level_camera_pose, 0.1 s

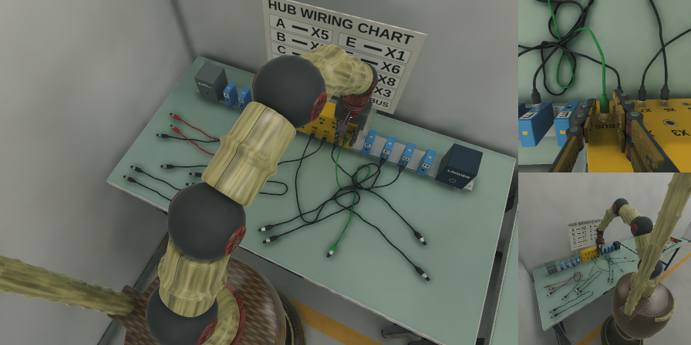R 192 960 595, 0 100 0, -90 0 44, 26. Base. Camera 1923, -8 89 45, 100 9 0
R548740399500600500410500544026 B500500500

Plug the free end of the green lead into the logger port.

R548740399500600500410500544029
